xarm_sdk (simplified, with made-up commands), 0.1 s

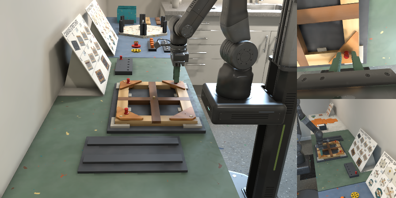R 306 -21 912, 1 0 -100, 0 -100 0, 26. Base. Camera 468 1238 1396, -3 -91 -42, -100 3 2
arm.set_servo_cartesian([305.9, -20.9, 912.4, -180.0, -0.3, 0.1])
arm.set_gripper_position(200)
base.move(0.0, 0.0, 0.0)

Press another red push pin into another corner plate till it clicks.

arm.set_servo_cartesian([305.8, -21.3, 913.7, -179.9, -0.3, 0.1])
base.move(0.0, 0.2, 0.0)
